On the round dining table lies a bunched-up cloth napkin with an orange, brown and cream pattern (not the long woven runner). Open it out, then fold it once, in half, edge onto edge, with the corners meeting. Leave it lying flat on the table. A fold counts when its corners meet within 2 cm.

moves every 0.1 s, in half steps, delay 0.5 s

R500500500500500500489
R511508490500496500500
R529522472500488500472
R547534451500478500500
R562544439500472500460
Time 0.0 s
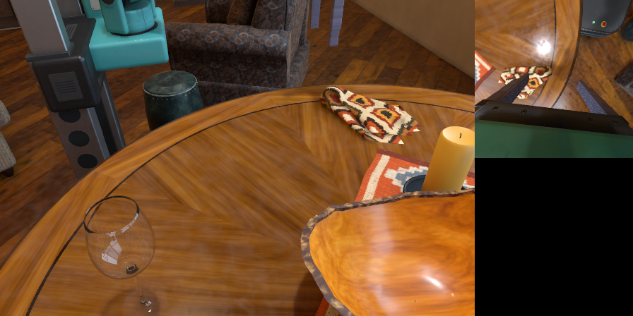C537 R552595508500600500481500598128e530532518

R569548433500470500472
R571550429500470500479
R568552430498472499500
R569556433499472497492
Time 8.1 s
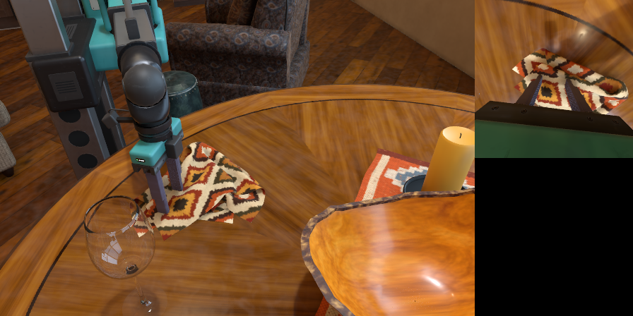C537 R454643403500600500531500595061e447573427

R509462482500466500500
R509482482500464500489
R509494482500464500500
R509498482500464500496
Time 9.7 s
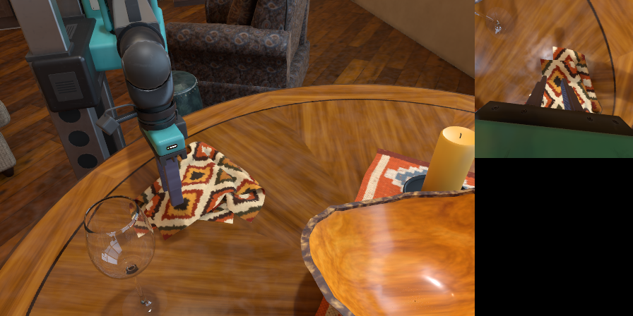C537 R459629391499600500451500587038e452561416

R500500500
hold
R499502497
R491512491
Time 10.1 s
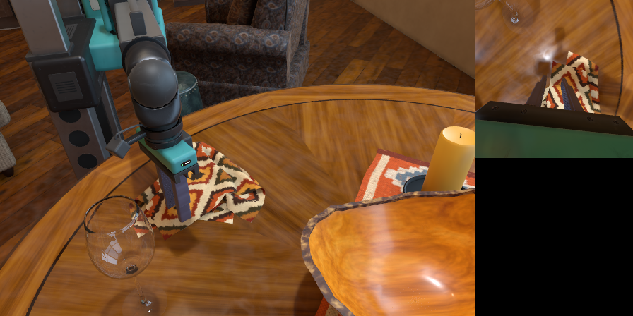C537 R462634384499600500438499578038e455564409

R483524485502500501500
R480530482
R482526483502500501500
R489514490
hold
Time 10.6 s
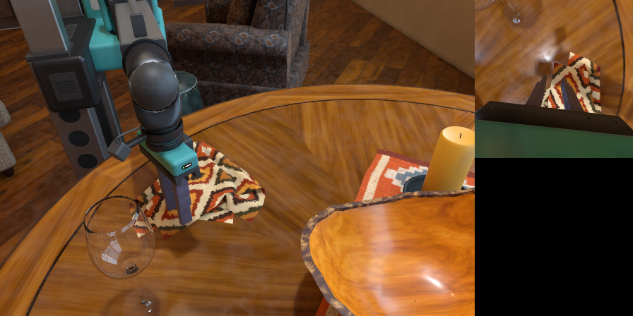C537 R462634384499600500438500578038e455565408

hold
R500500500
R500502500
R500506500
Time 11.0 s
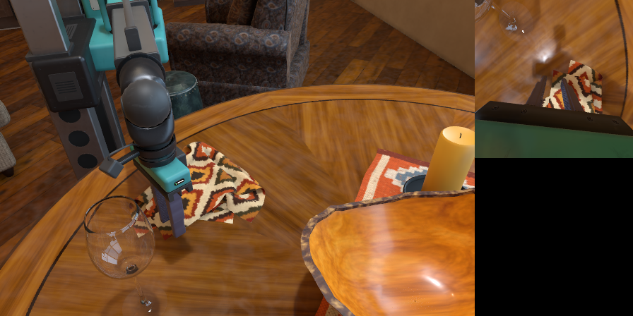C537 R458640380499600501438498578038e452570404

R500508500
R500510500
R500512500
R500512500
R500512500
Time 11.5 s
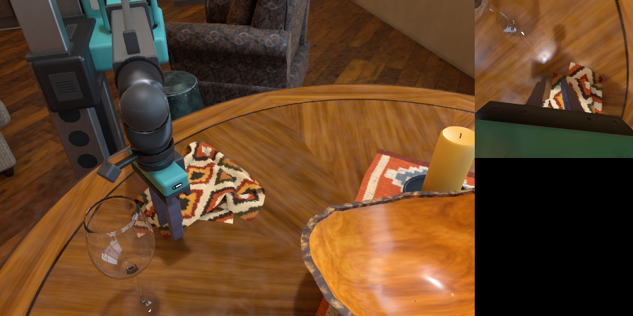C537 R457640380499600501438498578038e452570403

R500512500
R500500500
hold
hold
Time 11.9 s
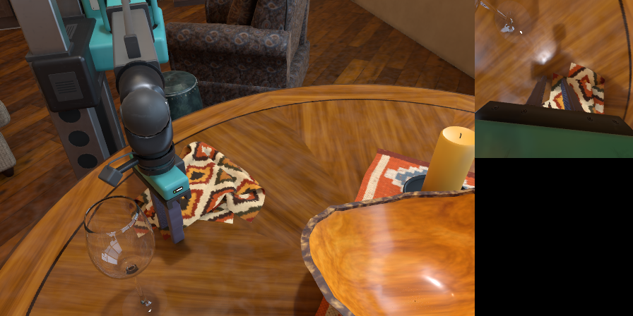C537 R457643380499600501438498578038e452572403

hold
hold
hold
hold
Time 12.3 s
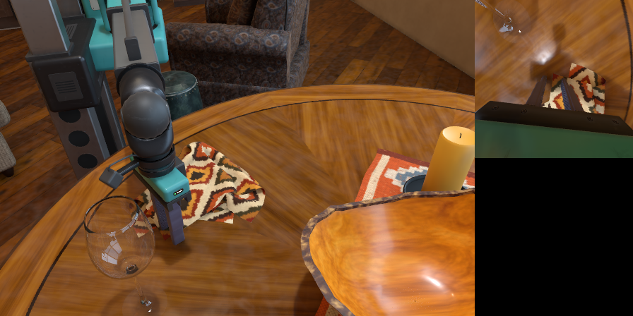C537 R457644380498600501438498578038e452573403

R500504500
R500506500
hold
hold
R500508500502500501500
R500508500502500501495
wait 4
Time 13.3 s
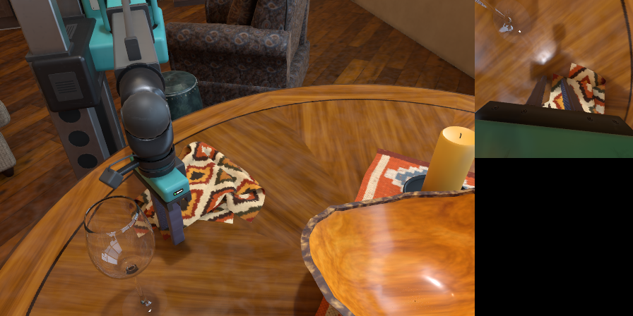C537 R457644380498600501438498578038e452573403

R500506500500500500495
hold
R501506498500500500495
hold
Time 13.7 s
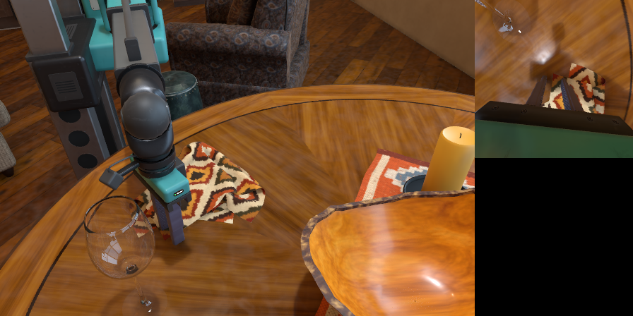C537 R457644380498600502438497578034e452573403

R503508499500500500495
hold
R502508501500500500495
hold
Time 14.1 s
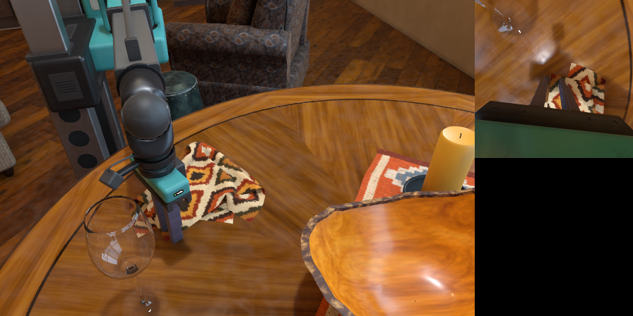C537 R457644380498600502438497578023e452573402

R500508500500500500495
hold
R499508502500500500497
hold
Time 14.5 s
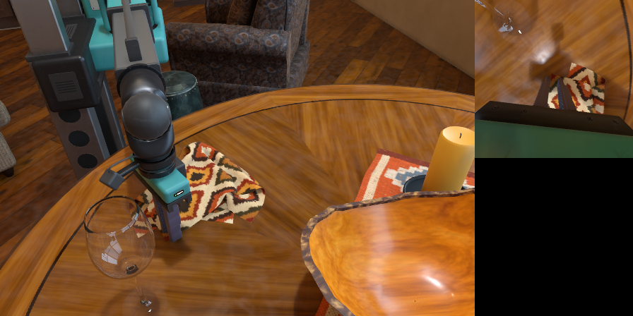C537 R457644380498600502438497578016e452573402

R501508503500500500497
hold
hold
hold
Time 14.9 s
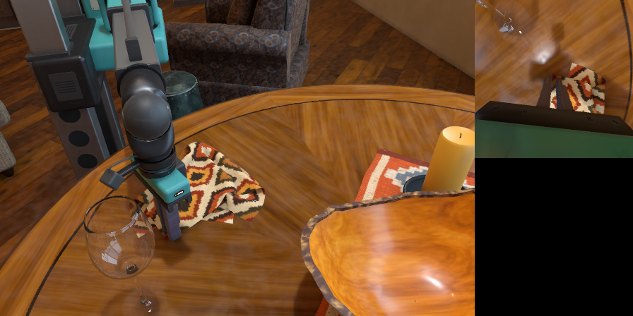C537 R457644379498600502438497578010e452573402

R499508502502498501497
hold
R500508500500500500500
hold
R499504502500500500497
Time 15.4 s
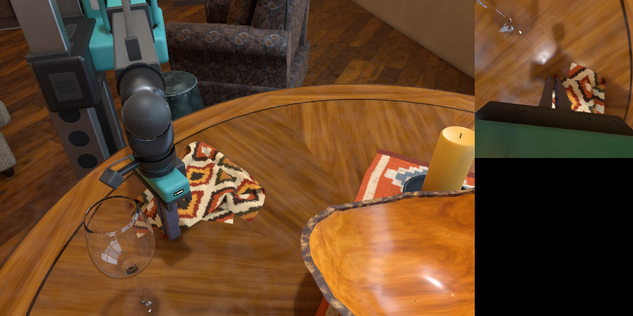C537 R457643380498600502438498578007e452573402

R493484506500500500500
R483460512498500499500
R473432520497500496500
R465418528
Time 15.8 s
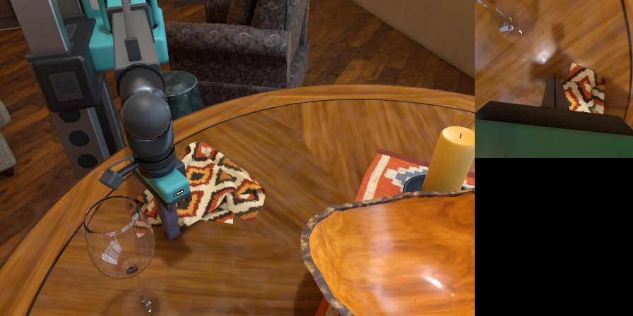C537 R457643380498600502438497578001e452573402

R461414530
R457414535500500500500
R452420541
R448430549
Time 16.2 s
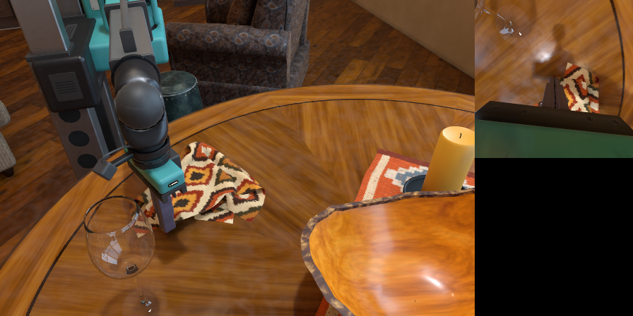C537 R455638381499600501438498578001e450570404

R445454560
R442482572
R447514579
R456536579
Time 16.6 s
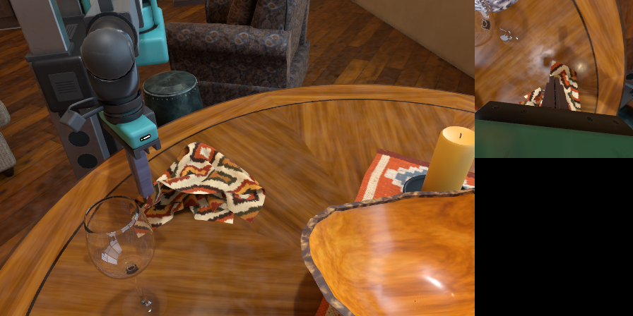C537 R446620388500600500438500578001e442554411

R465556574
R473568567
R478574560
R481572555
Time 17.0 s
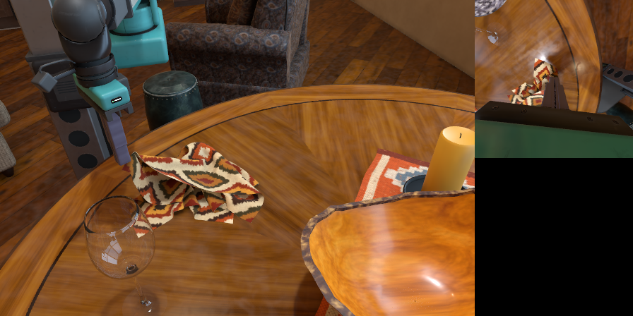C537 R434612402500600500438500578001e431546424

R484560543
R490544531
R497524516
hold
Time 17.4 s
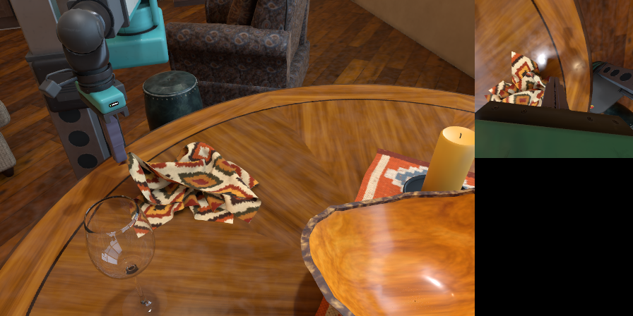C537 R427624417500600500438500578001e424555440

hold
hold
hold
hold
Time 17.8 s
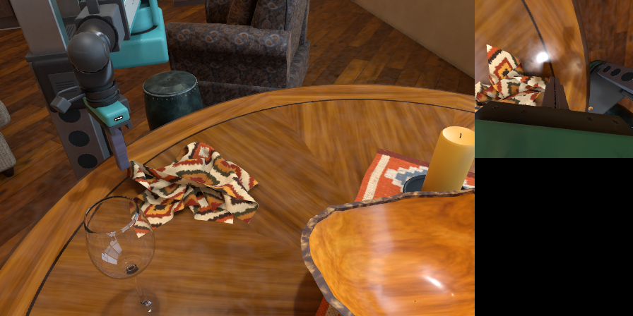C537 R424636426500600500438500578001e421566450

hold
R500502500
R496514503
R494524504500500500535
R496518503
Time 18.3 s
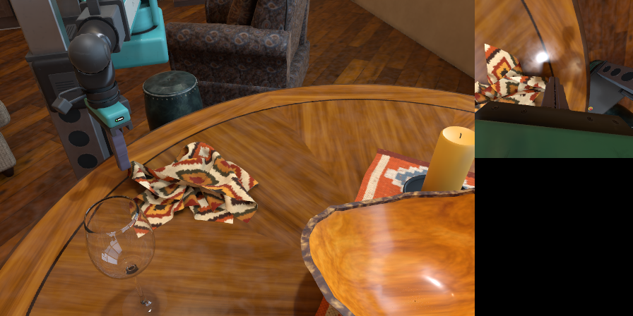C537 R424636426500600500438500578001e421567450

R500506500
hold
hold
hold
hold
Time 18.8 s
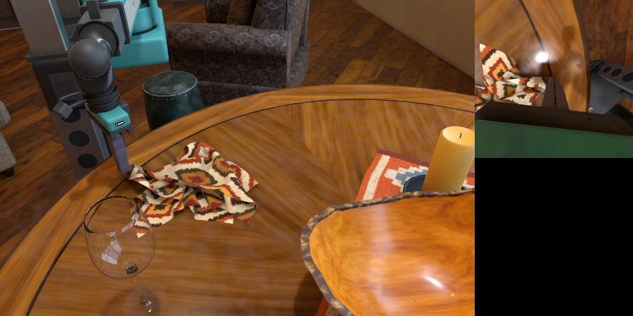C537 R423640426500600501438500578001e420569451

hold
R500494500
R500470500500502500500
R504446497500506500500
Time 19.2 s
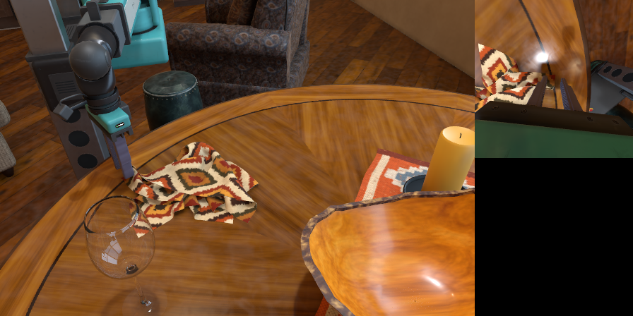C537 R423640426500600501438500578036e420570451

R515434492500518500500
R525436485500530500500
R531452481500536500500
R531470481500538500500
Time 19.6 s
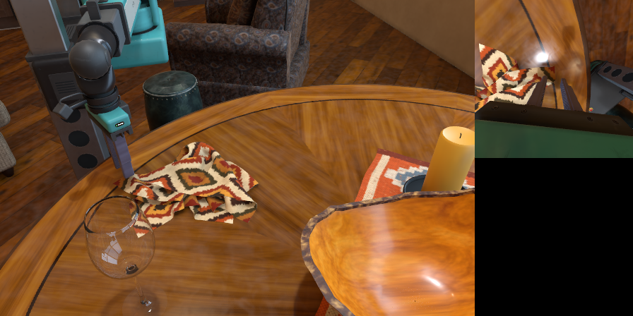C537 R423639426500600501438500578036e420570451

R531482481500538500500
R531488481500538500500
R532492480500538500500
R532496480500538500500
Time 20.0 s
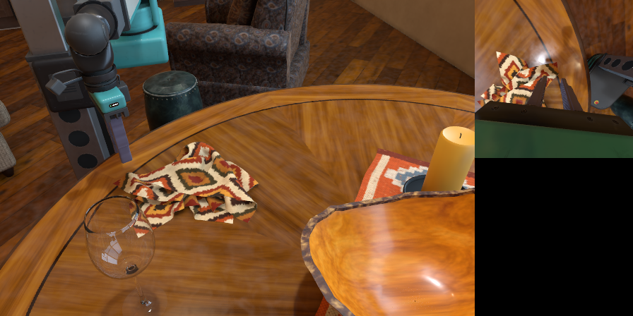C537 R427625424500600500451500587036e423559449

R531498481500538500500
R531500481500540500500
R531500481500540500500
R532500480498538499500
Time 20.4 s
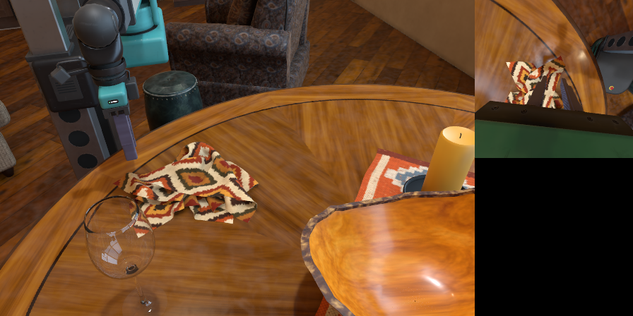C537 R434622420500600500477500597036e428555445

R532500480498538499500
R531500481500538500500
R531500481500538500500
R531500481500538500500
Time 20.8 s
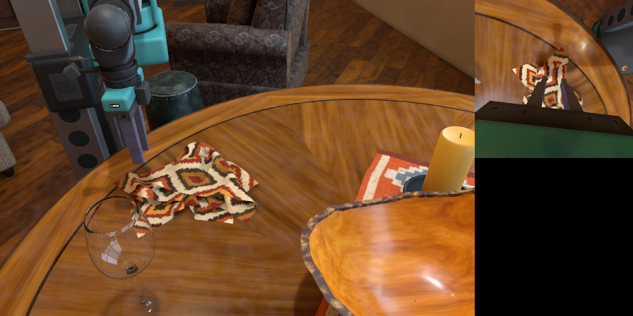C537 R440621416500600501507500600036e434554440

R531500481500538500500
R531500481501538498500
R531500481499538497500
R531498481498538499500
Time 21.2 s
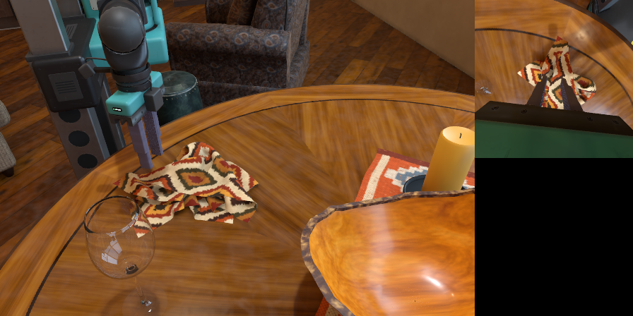C537 R447621411499600500534500594036e440554436

R534498480500538500500
R532500480500538500500
R531500481500538500500
R531500481500538500500
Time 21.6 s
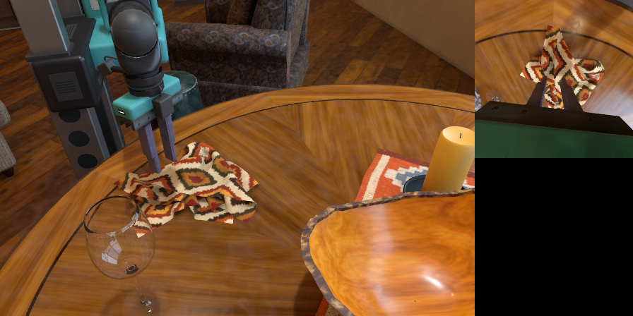C537 R453621407500600501560500580036e446554431

R531500481500538500500
R531500481500538500500
R531498481500538500500
R532500480500540500500
